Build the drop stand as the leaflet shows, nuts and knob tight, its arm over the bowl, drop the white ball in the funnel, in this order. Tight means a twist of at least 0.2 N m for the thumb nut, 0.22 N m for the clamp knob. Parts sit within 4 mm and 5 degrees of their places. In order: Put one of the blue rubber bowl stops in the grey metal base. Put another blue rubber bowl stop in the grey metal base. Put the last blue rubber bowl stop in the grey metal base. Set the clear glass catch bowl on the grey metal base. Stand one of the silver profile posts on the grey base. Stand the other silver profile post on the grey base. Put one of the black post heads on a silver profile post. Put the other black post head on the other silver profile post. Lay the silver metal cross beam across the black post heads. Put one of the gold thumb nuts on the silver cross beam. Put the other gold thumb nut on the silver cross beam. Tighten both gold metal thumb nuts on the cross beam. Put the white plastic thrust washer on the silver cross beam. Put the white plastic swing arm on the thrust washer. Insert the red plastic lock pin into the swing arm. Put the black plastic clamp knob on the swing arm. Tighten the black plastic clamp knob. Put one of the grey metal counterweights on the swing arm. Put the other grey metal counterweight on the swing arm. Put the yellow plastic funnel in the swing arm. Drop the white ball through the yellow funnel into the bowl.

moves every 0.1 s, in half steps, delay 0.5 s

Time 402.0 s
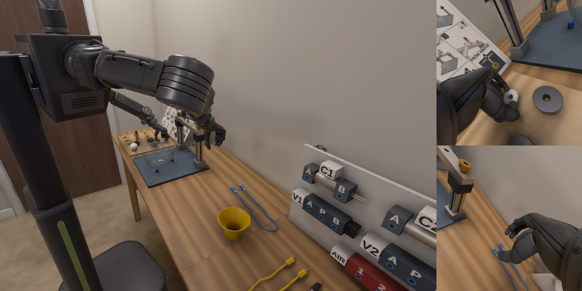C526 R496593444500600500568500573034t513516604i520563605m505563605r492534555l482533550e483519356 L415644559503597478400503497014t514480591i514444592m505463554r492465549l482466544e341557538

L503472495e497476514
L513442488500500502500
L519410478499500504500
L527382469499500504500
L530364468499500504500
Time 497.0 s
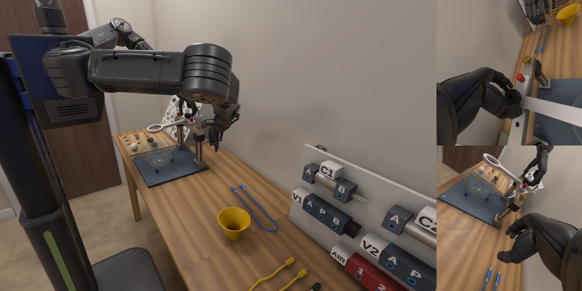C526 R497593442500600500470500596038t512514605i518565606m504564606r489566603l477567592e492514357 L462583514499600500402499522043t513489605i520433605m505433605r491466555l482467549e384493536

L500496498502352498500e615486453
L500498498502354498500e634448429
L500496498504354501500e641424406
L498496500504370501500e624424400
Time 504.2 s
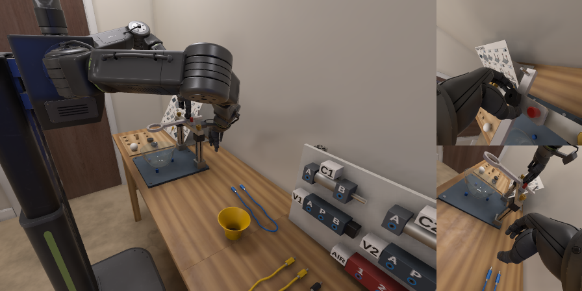C526 R497593442500600500470500596038t512514605i518565606m504564606r489566603l477567592e492514357 L463583513501600500506500400042t513488604i520433605m505434606r492467555l482467550e410496522

Rt542533487i503538490m500532500r499521499l497509498
Rt539549473i503544482m500549491r497538493l494519494 L496498501
Rt515555463i503534481m501546483r496547481l492529485
Rt491545468i502519485m500531481r497534481l493524486
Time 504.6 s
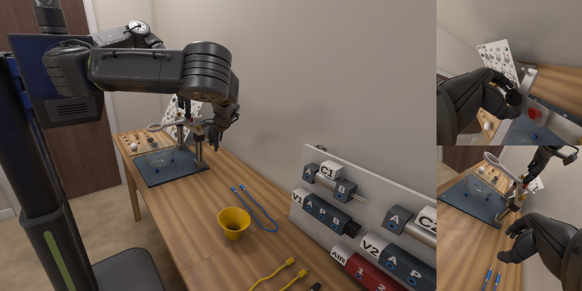C526 R496593443500600500470500596038t512514605i518565606m504564606r489566603l477567592e492513357 L462583514500600500507500400042t513488604i520433605m505434606r492467555l482467550e411495521

Rt489524482i501507494m500509493r499509494
Rt495507494i499499502m500501499r500501499l498506495
Rt498494505i494480516m500481512r501489508
Rt494481511i492453523m500438510r502456513l502480511
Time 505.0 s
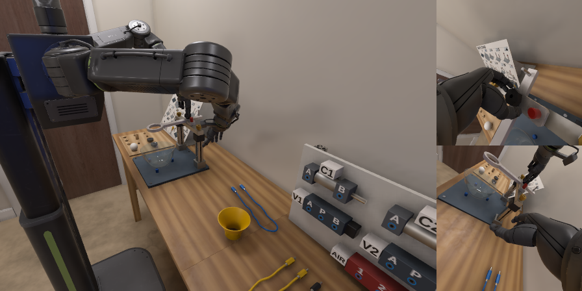C526 R496593442500600500470500596041t559552588i521606594m503606603r487595600l473580588e492513357 L462583514500600500507500400042t513488604i520433605m505434606r492467555l482467550e411495520

Rt484470510i494434516m501419481r505425492l509446507
Rt474463500i498446505m502439462r505433464l513436482
Rt475469494i500471498m502474466r502464456l511455466
Rt485482495i500490498m501495486r501491476l507485469
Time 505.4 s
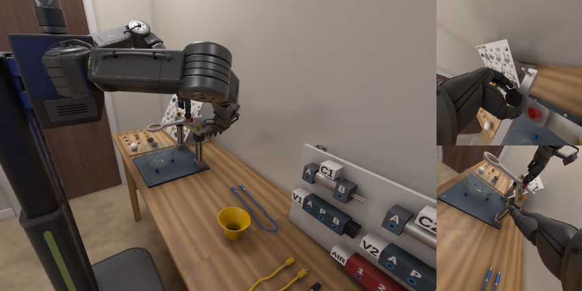C526 R497593442500600500470500596022t551585564i521616587m503622592r486615588l467601575e492513357 L462583514500600500507500400042t513488604i520433605m505434606r492467555l482467550e411495521

Rt493492497i500497499m500498494
Rt497497498i500496499m500500495r500500497 Lm500501500
R493494503t498498499i501496499l500500498 L498500502500502500500t500494501i500506500m500507500
R489488506502502500500 Lt500489501i500511500m500506500e504492493
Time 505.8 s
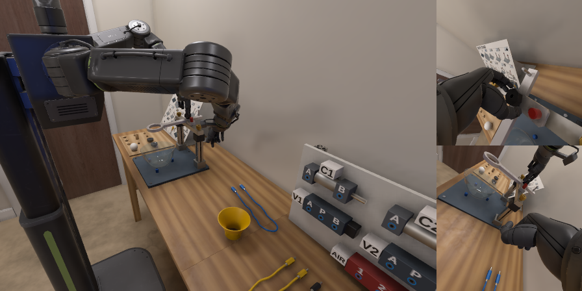C526 R496593442500600500470500596000t530551573i514549607m505539574r490536572l476538573e492513357 L462583514500600500507500400042t513488604i520433605m505434606r492467555l482467550e411495521

R472482516506506501500 L498500502500508500500t500490500i500508500m500506499
R450478532510512502500e501498504 L498500502500512500500t500495500i500501500m500506500e502482490
R422476548514516503500e504500511 L496500501500524500500t501491498i499505499m500506499
R398478562520522504500e506514520 L496500501500540500500t502476492i498513497m500512496r500500498l500500498
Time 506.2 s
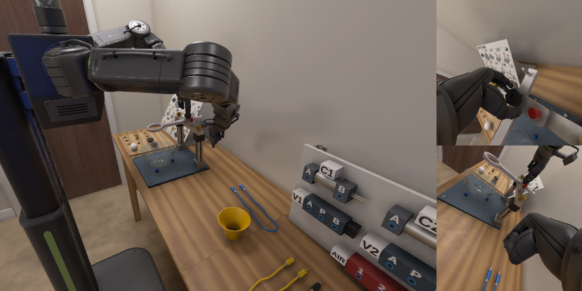C526 R497593442500600500470500596000t518538568i514543605m505536563r491533557l481532551e492513357 L462583514500600500507500400041t513488604i520433605m505434606r492467555l482467550e411495521

R380480570523524505500e505542522 L496500501500568500500t502472490i498515496m500513494e486490507
R373480577527526506500 L498500500500598500500t501473490r500500497e435508555
R370480578528526504500 L496500499498622500500t501471489i499516495m500515494l501500498e397542586
R372480580528528502500 L496500499498636500500t501468487i498518495m500517494r500500498e366580606
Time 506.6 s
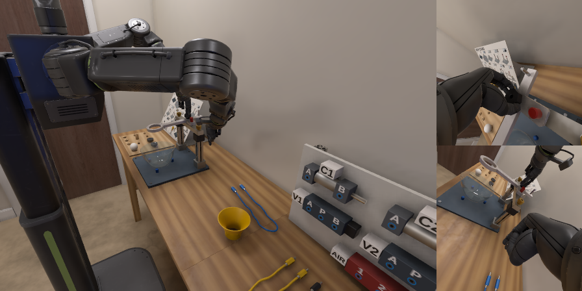C526 R492590446499600503474497597000t518537568i515540605m505537562r491534556l481532550e492512357 L463583514500600500502500400030t513482605i520439606m505440606r492467555l482467550e411494520

R374478581529530500500 L496500501498640500500t502466485i498519494m499519493r500500498l501500498e356590595
R374478579531530501500 L496500501500642498500t502466485r500500498l500500498e363586574
R379480574529528500500 L496500501500636498500t502468487i498517495m500517493r500500498e394558546
R388480570527526500500 L496500501498626498500t501472489i498515495m501515494r500500498l500500498
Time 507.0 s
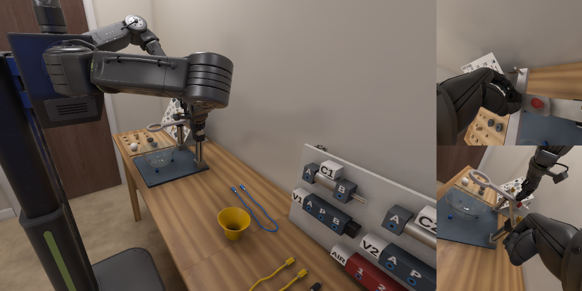C526 R476588455498599513485487598000t518537568i515540605m505537562r491534556l481532550e493517360 L463584514499600501471500404027t514480605i520441605m505441605r492467553l482467548e407491522

R396484563525524499500 L498500502498616498500t500475491i498513496m501513495e474486505
R412488556521522498500 L501500504498604498500t500477492i498512497m499512496r499499498l500499499e494494501
R422496546517518498500 L503498505499594496500i498511498l500499499e492536507
R434500541513516497500 L503500503499590496500t501477493e490574510
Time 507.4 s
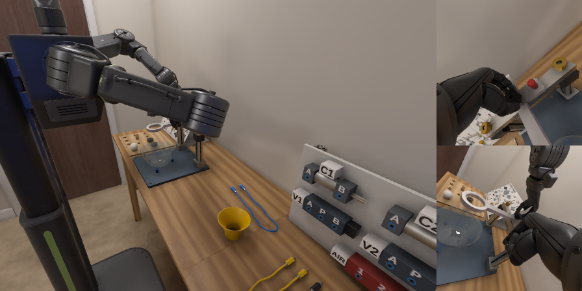C526 R453584471501596529502471596000t518537568i515540605m505537562r491534556l481532550e491537369 L462584514498600500408498460026t513480605i520441605m504441605r492467550l483467545e386503538

R446504531511512496500 L500500502498602498500i498511497r500499499l500499499
R458506522509508498500 L498500500498620500500m501511496
R475506511 L498498500496634501500t499478493r500499499
L499500496496640501500t499476492i499514496m500513495r500499500e592546471
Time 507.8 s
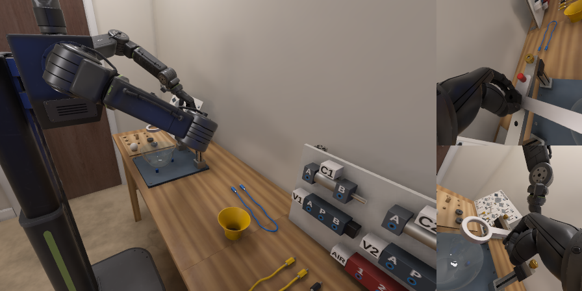C526 R439582480505592539513460591000t518537568i515540605m505537562r491534556l481532550e484554386 L462584513498600501402498517027t513481605i520442605m505441605r492467549l482467544e378504540

L499498496496632501500t500472490i498516496m500515495
L499498496496618499500t500471489i498516495m500516494r500499500e599498458
L499498496498602500500t501471489e600472454
L498498498500572500500m499516494e580462462
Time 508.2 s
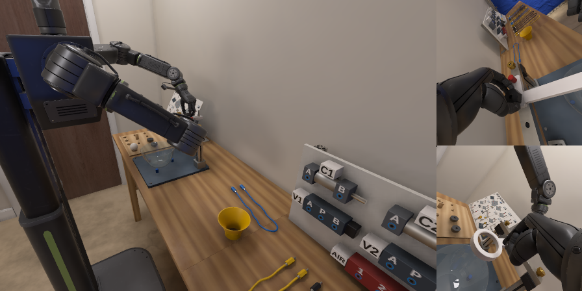C526 R429582487510589545519454586000t518537568i515540605m505537562r491534556l481532550e477563396 L462584514499600502432498573027t514480604i520441605m505440605r492465547l482465543e378515541

Lt502472490i498514496
L498498498500516502500
Lt502475492i498512497m500514496
R498498500 L498498498t501481495i498509498m500511497
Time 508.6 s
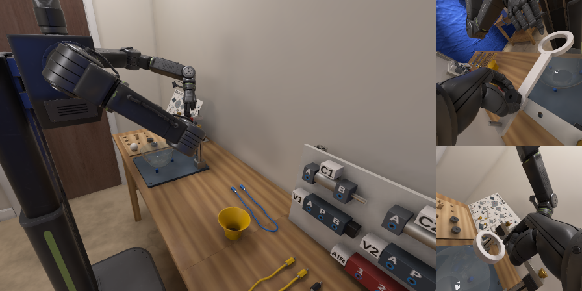C526 R428583488510588546519453586000t518537568i515540605m505537562r491534556l481532550e475564397 L462584514500600500497500600026t512480604i521442605m506440605r492464547l482465543e391521536

hold
Lt501479494i498510497m500512496
Lt501483495i499508498m500510497
Lt501482495
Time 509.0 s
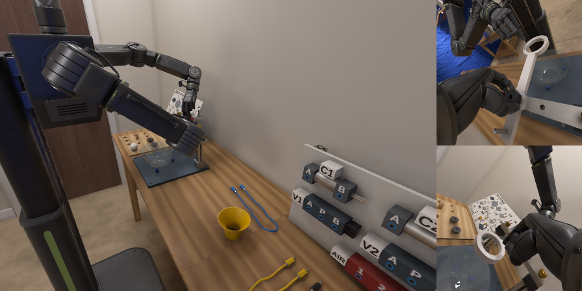C526 R428583488510588546519453586000t518537568i515540605m505537562r491534556l481532550e475564397 L462584514500600500521500598026t512480604i521442605m505440605r492464547l482465543e400516532

L501498496t501480494i498509497m500511496
Lt502477493i498511497m500512496
Lt502476492i498512497m500513495
Lt502474492m499514495
hold
Lt502475492m499513495
Lt502476492
R500502498 L499498496500496500500t501486497i499506499m500507498
R498508500 L499498496500484500500t500499500i500501500m500501500
R498514502 L498498498502458500500t500501500i500499500m500499500
R493522505 L500498498502418500500t500501500i500498500m500498500e440482530
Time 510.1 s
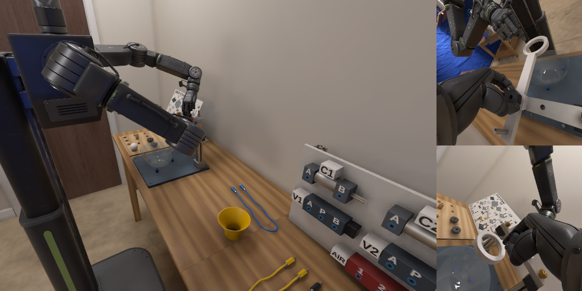C526 R428583488510588546519453586000t518537568i515540605m505537562r491534556l481532550e475564397 L462584514500600500522500598027t513480605i520442605m505441606r492464547l482465543e401516532

R493528505e493508503 L500500498502386498500t500501500i500498500m500498500
R495534503e494510499 L498498500500364498500t500502500i500498500m500498500e401474542
R498532500e495508493 L496498499498360498500t501507500i499493500m500493500r500501502l500501502
R499528494e496508489 L497496497498362498500t501505500m500495500r500502505l500502505e426454521
R502518492 L499496494499374496500i499496500r500500504l500501503
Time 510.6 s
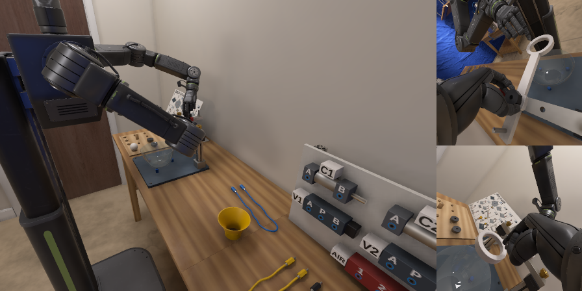C526 R428584488511588546519453586000t518537568i515540605m505537562r491534556l481532550e475564397 L462584514499600500509500600030t512483605i521441606m505439606r492464547l482465543e399516533

R504512491 L502494490497398495500r500500502
R504504491 L500494492497424495500i500501500r500500502l500500501e532398466
L497496495498440498500e531424470
R501500494 L497498495500448500500
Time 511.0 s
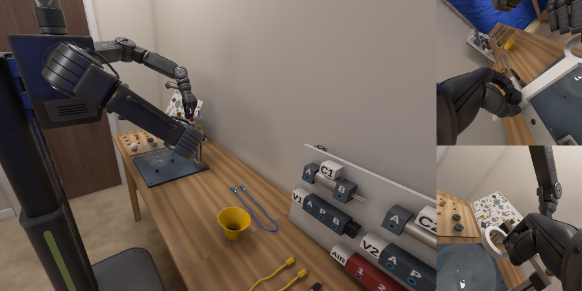C526 R427589489510588546519453586000t518537568i515540605m505537562r491534556l481532550e474566397 L462584515499600502440498580040t512487605i520435606m505434606r492465548l482466544e385511539

R499500494 L497498495500450500500r500500502l500500501
R502500492 L499500496500436500500l501500501
R502498490 L500498500500406498500r500500502l501500501e483570523
R505498489 L502496500500378498500l500500501
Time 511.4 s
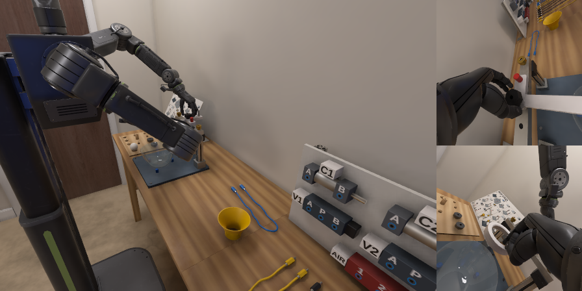C526 R428591488510588546519453586000t518537568i515540605m505537562r491534556l481532550e474567395 L463584514500600501406500535043t513488605i520433606m505433606r492466552l482467547e383498537

R507498487 L502494500503362497500l500500501e546546494
R507498485 L502494498503356497500l500500501
R507500487 L501496496503354497500e604506457
R504500491 L501498496502354498500l500500501e623472433
